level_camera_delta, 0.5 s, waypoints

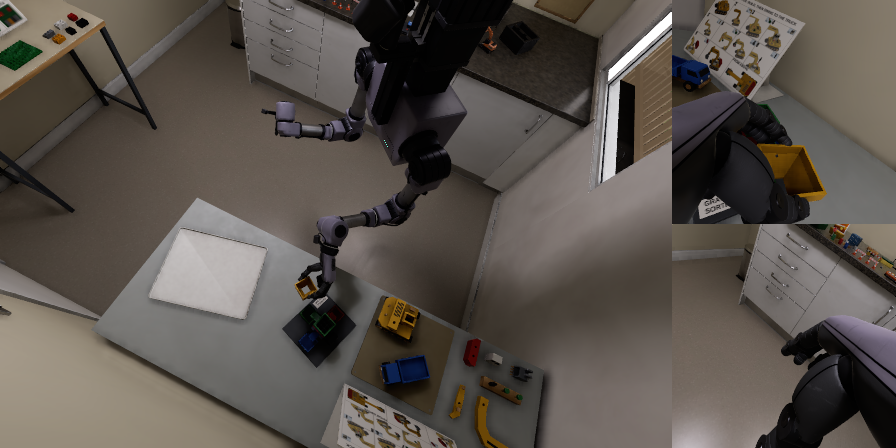R -95 1161 1045, -17 99 2, 11 0 99, 96, tips 15 -12 123, 26 105 124, 5 106 125, -16 106 122, -40 102 103. L 56 1095 273, -69 58 -44, -54 0 84, 50, tips 14 -13 124, 23 -79 125, 5 -77 125, -12 -42 56, -28 -39 51. Base. Camera 1252, 13 90 43, 99 -14 0

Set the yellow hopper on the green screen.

R500500500500500500500 L599472465499479500486t507454485i498525494m500523492r500500500l500500500 B500500500
